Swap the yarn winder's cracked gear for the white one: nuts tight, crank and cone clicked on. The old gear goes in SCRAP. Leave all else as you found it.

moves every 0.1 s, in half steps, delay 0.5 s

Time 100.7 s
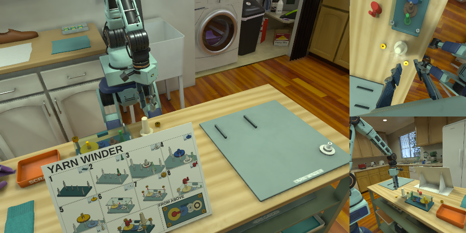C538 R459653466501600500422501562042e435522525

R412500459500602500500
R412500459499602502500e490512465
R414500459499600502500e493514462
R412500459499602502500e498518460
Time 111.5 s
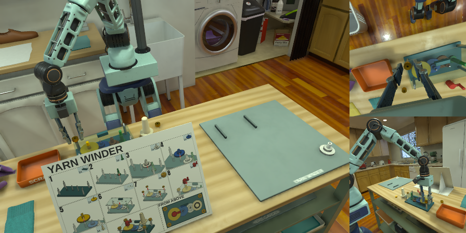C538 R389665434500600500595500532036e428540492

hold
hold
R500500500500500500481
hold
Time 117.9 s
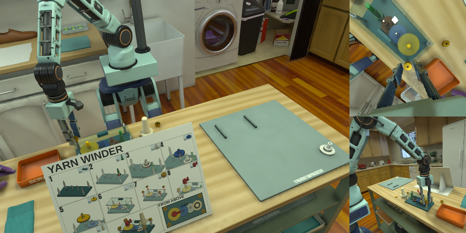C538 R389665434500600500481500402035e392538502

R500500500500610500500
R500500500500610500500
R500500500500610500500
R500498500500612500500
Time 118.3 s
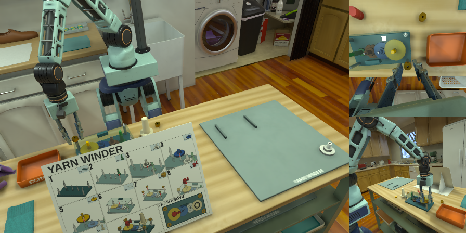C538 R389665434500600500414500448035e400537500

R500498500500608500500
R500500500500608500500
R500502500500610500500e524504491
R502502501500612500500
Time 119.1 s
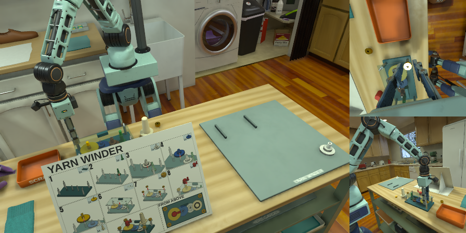C538 R389665434500600499457501590035e414537496

R500500500500610500500
R500502500500608500500
R500500500500608500500
R500500500500612500500
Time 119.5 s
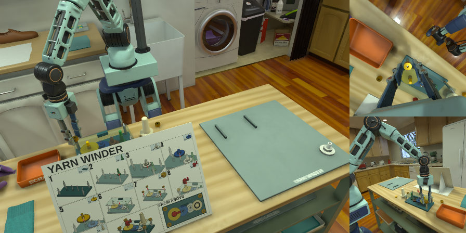C538 R389665434500600500539501592035e420538494

R500500500500610500500
R500500500502600501500
R500500500502562501500
R500502500500524500500
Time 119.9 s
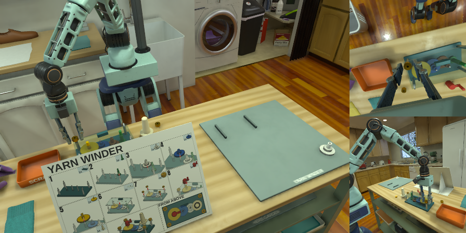C538 R389665434500600500594500533035e427540492

hold
hold
R500498500500498500481
hold
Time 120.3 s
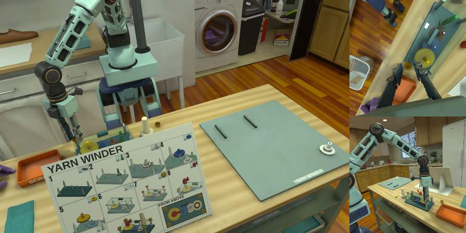C538 R389665434500600501591500458035e435543489

R500500500
hold
hold
hold
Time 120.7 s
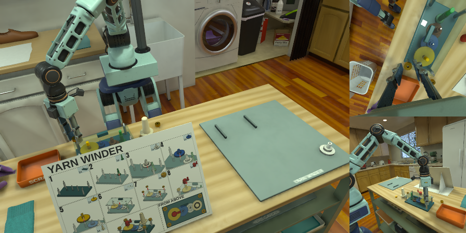C538 R389665434500600500589500454035e436544489

R500500500500492500500
R500500500500454500490
R500500500500412500500
R500500500500394500500
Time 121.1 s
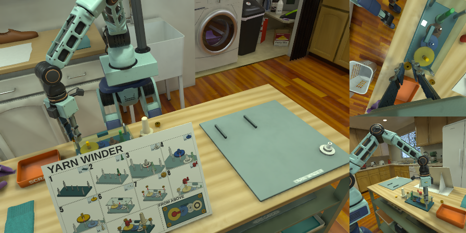C538 R389665434500600500589500454024e436544489

R500500500500390500500e458484514
R500500500500390500500
R500502500501390498500
R500502500501390498500
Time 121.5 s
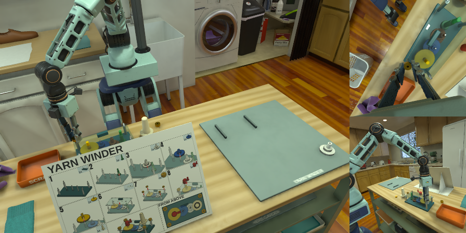C538 R389665434500600500597500476023e435543489

R500502500500388500500
R500502500500388500500
R500502500501390498500
R502502501501392498500
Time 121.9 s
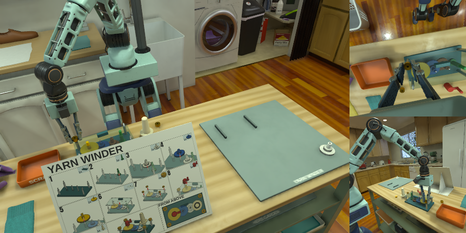C538 R389665434499600500583501556023e427540492

R502502501501390498500
R502502501501390498500
R502502501500390500500
R502502501500390500500
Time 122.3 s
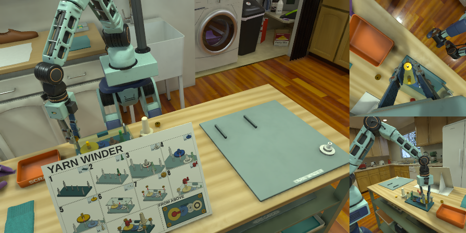C538 R389665434499600500513500599023e420538494

R502502501501390498500
R502502501502392499500
R502500501500388500500
R502500501500388500500
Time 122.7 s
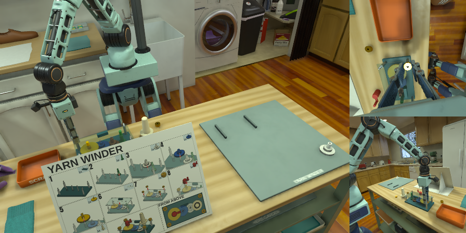C538 R389665434500600500435500576023e413537496

R501500502500390500500e462504509
R499500502501390498500
R499500502501390498500
R501502502500392500500
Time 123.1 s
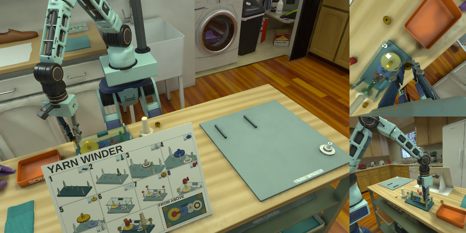C538 R389665434500600500400500503023e407537498

R501502502500388500500
R502502501500390500500
R500502500502390501500
R500502500500392500500
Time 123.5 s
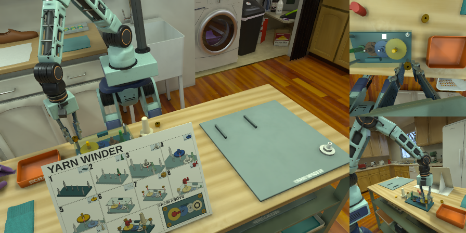C538 R390664434500600500431500428023e399537500

R500502500501390498500
R500502500501390498500
R500502500500392500500
R500502500500392500500
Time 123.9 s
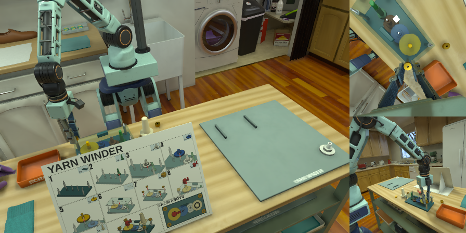C538 R390664434500600500508500400023e392538502

R500500500500396500500
R500494500500434500500
R500490500
R501492498
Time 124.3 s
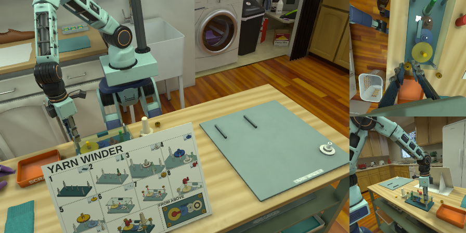C538 R389664434500600500579500439023e384541504

R501498498501500498500
hold
R500498500500500500500
R500496500499504502500
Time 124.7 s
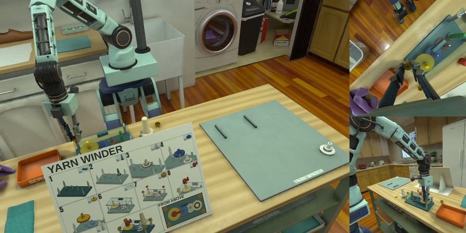C538 R389664434499600500600501494023e378544506

R500482500500526500500e506490506
R504468495500552500500e517484507
R511466476500576500500
R521474458500590500500
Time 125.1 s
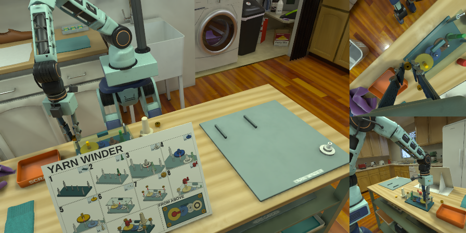C538 R389663434500600500600500494023e378544506

R525486447500596500500
R524494442500596500500
R524498441500598500500
R526500441499600502500
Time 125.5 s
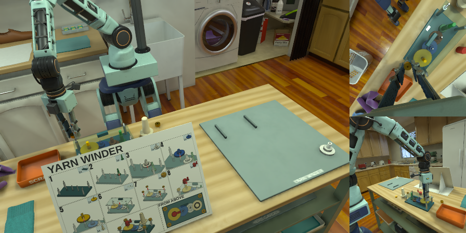C538 R390658433500600500594500467023e380542507

R527504439499600502500
R526508441498598501500
R526516443498600501500
R526526449498598499500
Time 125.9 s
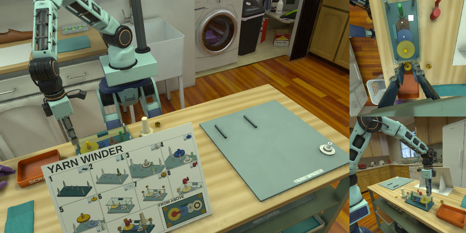C538 R395656421500600501549501413023e388542499

R525538453498600499500
R520546460500600500500
R515554471499598502500
R510558482498596501500
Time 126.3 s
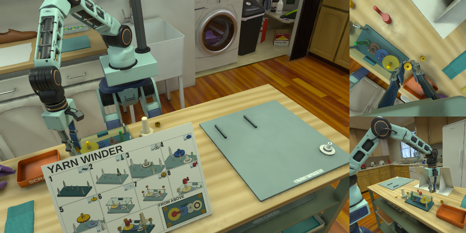C538 R401657408500600501476501403023e398548488

R507558490498592499500
R506554494498580499500e514528481
R502542499498546501500
R499528502500518500500
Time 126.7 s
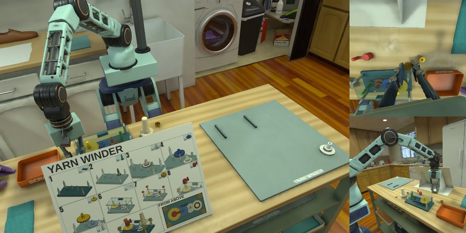C538 R406666399500600501416501446023e406557479

R498512499
R498504499500500500500
hold
hold
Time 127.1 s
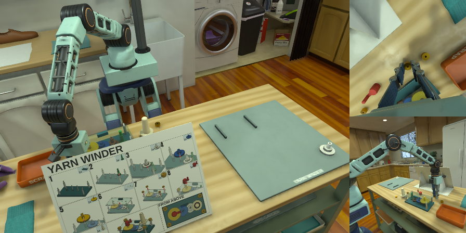C538 R407678396500600500400500506023e411564473

R499500502500500500515
hold
hold
hold
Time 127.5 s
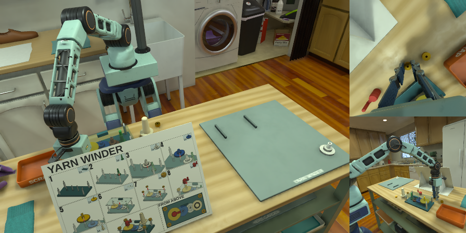C538 R407681397500600500400500509023e412566472

hold
hold
hold
hold
R500488500500506500500
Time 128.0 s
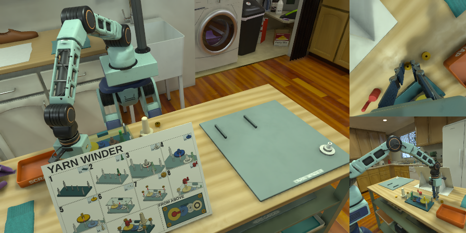C538 R407681397500600500400500509023e412565472

R500464500500514500500
R503436505500526500500
R504414514500538500500
R507410533500546500490
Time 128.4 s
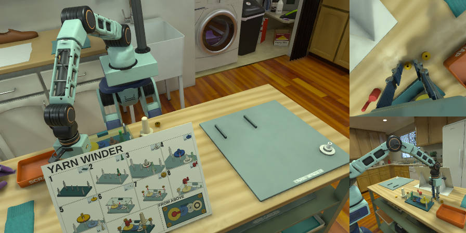C538 R407681397500600500400500509039e412565472

R508420557500548500500
R514440579502548499500
R518462591502546499500
R518478599502548501500
